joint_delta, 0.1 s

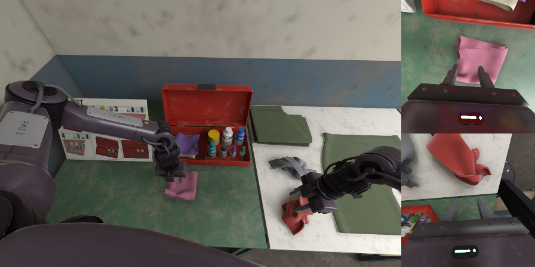R joints 83 62 -109 106 -59 3 27, 407 -237 133, -7 24 -97, -96 -26 0, 44. L joints 79 47 -120 103 -54 -15 -22, 387 221 52, -1 0 -100, 26 -97 0, 48. Torso joints 853. Base. Head 17 52. Camera 128 22 758, 59 18 -79, 30 -96 0

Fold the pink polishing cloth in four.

L502488507500490501513500 B500500500 E500500
